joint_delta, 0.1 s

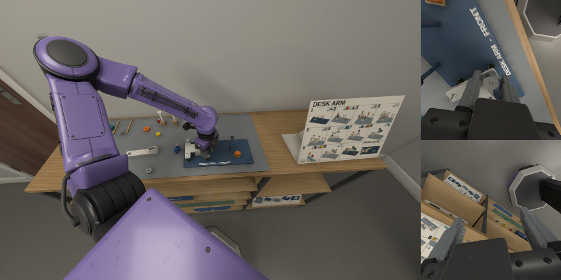R joints 161 73 45 116 69 131 -93, 391 -335 301, 0 0 -100, -99 10 0, 94. L joints 147 48 21 128 -54 -64 -22, 397 250 82, 1 0 -100, -100 4 -1, 33. Torso joints 706. Base. Head 34 52. Camera 113 42 615, 52 34 -78, 56 -83 0

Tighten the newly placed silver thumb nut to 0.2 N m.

R501499500499500502499500 L535432451498547569790500 T499 B500500500
